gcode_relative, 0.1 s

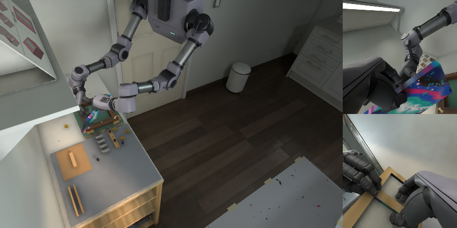R 657 -5 270, -24 85 -46, 96 27 0, 32, tips 16 23 125, 23 70 126, 5 70 125, -11 40 66, -27 38 59. L 643 32 324, 14 -48 -87, -24 84 -50, 7, tips 14 -35 124, 21 -56 125, 5 -56 124, -12 -43 56, -28 -40 50. Base. Camera 1053 759 1142, -57 -38 -73, -62 78 8

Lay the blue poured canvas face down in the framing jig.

T2 G91 G1 X0.0 Y0.0 Z0.0 A0.0 B0.0 C0.0 S0.0
